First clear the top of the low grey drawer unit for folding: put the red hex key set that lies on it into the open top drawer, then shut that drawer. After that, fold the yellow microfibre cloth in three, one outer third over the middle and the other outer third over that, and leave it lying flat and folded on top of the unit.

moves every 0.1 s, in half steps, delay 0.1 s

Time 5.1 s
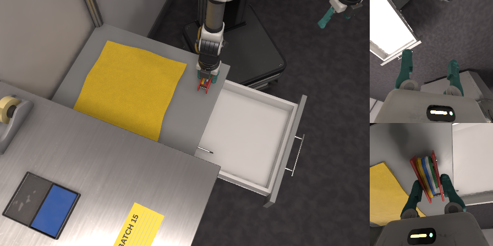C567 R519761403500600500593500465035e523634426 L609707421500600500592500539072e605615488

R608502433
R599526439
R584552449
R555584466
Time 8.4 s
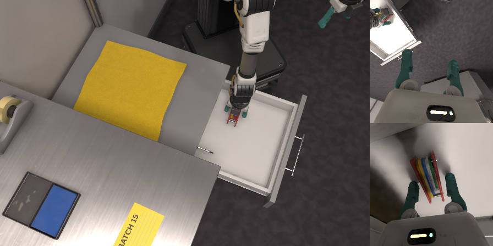C567 R546797386500600500593500464054e543671412 L609707421500600500592500539072e605615489

R500418500
R507386501
R519382502500500500490
R551406499
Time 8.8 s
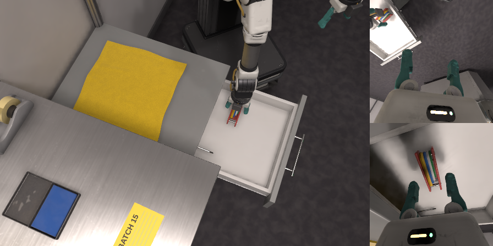C567 R546785386500600500593500464054e543659415 L609707421500600500592500539072e605615489

R585436496500500500481
R612470496
R623488497500502500490
R623498497
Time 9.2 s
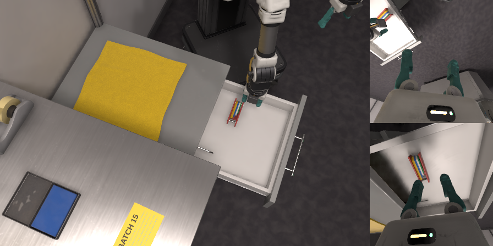C567 R559771385500600500593500464035e551650422 L609707421500600500592500539072e605615488

R623500497500502500491
R623500495
R624498494500500500492
R623498495
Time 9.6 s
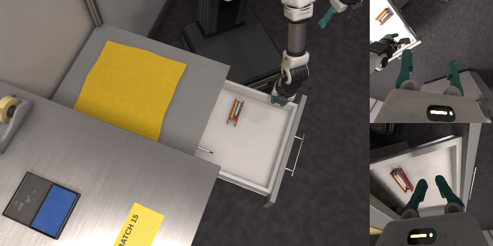C567 R582771384500600500593500463017e564656428 L609707421500600500592500539072e605615489

R620500494499502498500
R586500498
R542500499e503522496
R515500499499500498493e489508487
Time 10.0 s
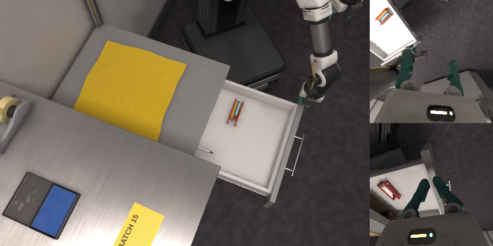C567 R604772383499600500593501462008e572666432 L609707421500600500592500539072e605615489

R538512497e496538488
R565530497e507578496
R555560502e502598495 Le500502496
R513580509e488586486
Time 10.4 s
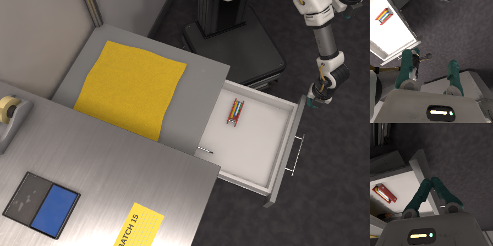C567 R611774383500600500593500462000e572673430 L609707421500600500592500539072e605615489

R471564514e485532483
R447532520498500501500e486478485
R424506531501500506500e490444489 Le500502500
R401502543505500515500
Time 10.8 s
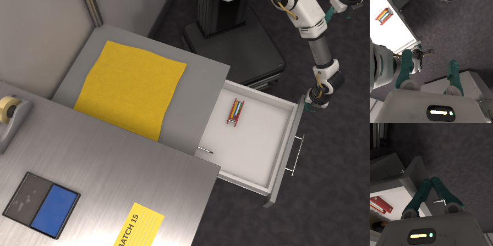C567 R610785385500600500593500462000e570681428 L609707421500600500592500539072e605615489

R388502549510500520500
R384500549511500521500
R384500549509500522500
R385498548509500522500
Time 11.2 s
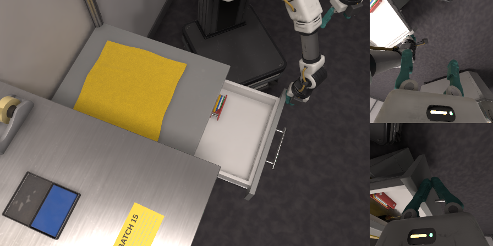C567 R592786393489599504592512463000e568671427 L609707421500600500592500539072e605615489

R387498547510500524500
R387498547510502524500
R387498547509500522500
R390498548509500522500
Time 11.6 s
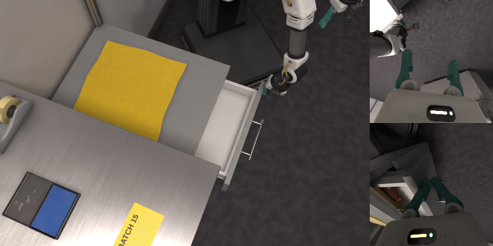C567 R571786401474596510589527464000e568666428 L609707421500600500592500539072e605615489

R395496545510500520500
R406496540508500516500
R422496532505500511500
R439498526
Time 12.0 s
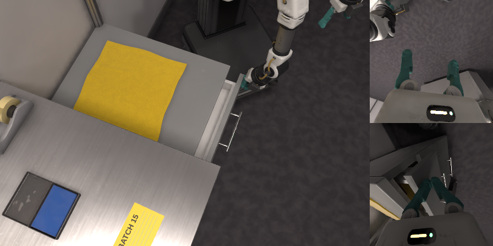C567 R551786409463592515585540465000e567664427 L609707421500600500592500539072e605615489

R465498515
hold
hold
hold
